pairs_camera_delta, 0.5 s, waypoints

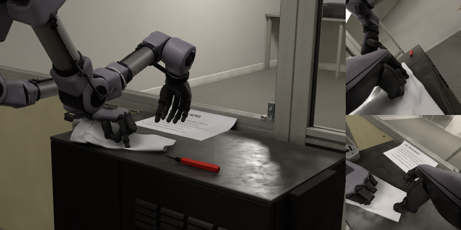R -30 6 1676, -35 92 16, 31 -4 95, 60, tips 15 9 125, 24 84 125, 5 84 126, -14 84 122, -36 85 109. L -132 85 1678, 47 88 -4, -74 42 52, 0, tips 21 -44 80, 20 -48 125, 5 -43 74, -11 -40 66, -27 -38 60. Base. Camera 515, 1 -97 -25

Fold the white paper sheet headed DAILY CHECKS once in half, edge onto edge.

R: position x=+2 y=-10 z=-12 rotation rx=+5.6 ry=-12.5 rz=-14.3 grip=+1 thumb thumb_x=+0 thumb_y=+0 thumb_z=+0 index index_x=+0 index_y=+0 index_z=+0 middle middle_x=+0 middle_y=+0 middle_z=+0 ring ring_x=+0 ring_y=-1 ring_z=+0 little little_x=+0 little_y=+1 little_z=+0 | L: position x=+0 y=+1 z=+0 rotation rx=+0.1 ry=+0.0 rz=+0.0 thumb thumb_x=+1 thumb_y=-1 thumb_z=+0 index index_x=+0 index_y=+3 index_z=-1 middle middle_x=+0 middle_y=+0 middle_z=+0 ring ring_x=+0 ring_y=+0 ring_z=+0 little little_x=+0 little_y=+0 little_z=+0 | base forward=+0 left=+0 turn_left=+0.0
